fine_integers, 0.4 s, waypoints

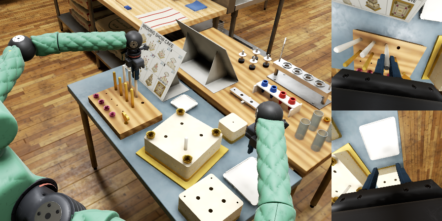R 702 -587 232, 1 0 -100, -35 -94 -1, 49. L 903 141 177, 0 0 -100, -35 -94 0, 14. Base. Camera -151 -743 1151, 63 41 -66, 56 -83 1
70158,-58709,23211,-30853,5578,-119,4946,90327,14081,17694,-30904,5588,-8,1378,0,0,0

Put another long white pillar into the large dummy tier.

70128,-58716,23232,-30842,5576,-125,4946,88864,8485,24993,-30913,5511,-62,0,-1,0,-1
